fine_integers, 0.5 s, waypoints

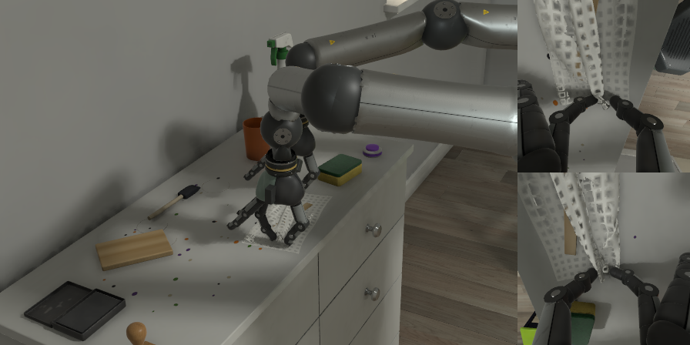R 675 16 24, 5 0 -100, 99 12 5, 16, tips 0 -18 145, 23 103 129, 0 16 146, -23 103 129. L 598 209 23, 6 0 -100, -100 -7 -6, 16, tips 0 18 145, 23 -101 131, 0 -16 147, -23 -98 133. Camera -35 1238 776, 49 -75 -45, -85 -52 -5
67531,1575,2424,20648,23223,520,1628,0,-1781,14489,2303,10262,12910,0,1618,14629,-2303,10266,12892,59793,20884,2339,-22672,21214,-695,1641,0,1796,14496,2303,-10114,13056,0,-1615,14664,-2303,-9798,13320

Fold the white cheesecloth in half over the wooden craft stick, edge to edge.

66981,1527,4541,20648,23218,522,1647,0,-1811,14454,2303,10298,12862,0,1665,14626,-2303,10276,12881,59771,20866,3809,-22671,21216,-700,1680,0,1812,14492,2303,-10327,12845,0,-1652,14675,-2303,-10198,12920
